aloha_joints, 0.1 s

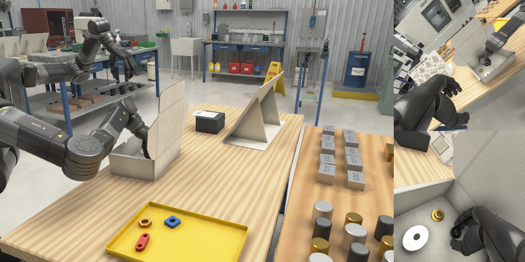R joints 66 29 -72 102 32 -94 81, 528 -113 20, 0 0 -100, 95 -30 0, 30, tips 15 23 125, 24 68 127, 6 68 125, -10 43 56, -22 41 51. L joints 80 45 -37 109 84 -99 15, 451 186 282, 0 0 -100, -75 66 0, 50, tips 14 -14 124, 21 -79 125, 4 -79 125, -12 -80 121, -27 -82 109. Torso joints 283. Base. Camera 347 -1157 538, 29 89 -36, 95 -31 1
[1.399, 0.784, -0.647, 1.899, 1.458, -1.725, 0.255, 0.52, 0.014, -0.014, 0.124, 0.021, -0.079, 0.125, 0.004, -0.079, 0.125, -0.012, -0.080, 0.121, -0.027, -0.082, 0.109, 1.159, 0.512, -1.251, 1.784, 0.552, -1.643, 1.407, 0.32, 0.015, 0.023, 0.125, 0.024, 0.068, 0.127, 0.006, 0.068, 0.125, -0.010, 0.043, 0.056, -0.022, 0.041, 0.051, 0.283, 0.000, 0.000, 0.000]

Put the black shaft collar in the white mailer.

[1.399, 0.784, -0.647, 1.899, 1.458, -1.725, 0.255, 0.52, 0.015, -0.014, 0.124, 0.021, -0.079, 0.125, 0.004, -0.079, 0.125, -0.012, -0.080, 0.121, -0.027, -0.082, 0.109, 1.159, 0.512, -1.251, 1.784, 0.552, -1.643, 1.407, 0.39, 0.015, 0.022, 0.125, 0.024, 0.073, 0.126, 0.006, 0.076, 0.125, -0.010, 0.041, 0.063, -0.021, 0.039, 0.057, 0.283, 0.000, 0.000, 0.000]
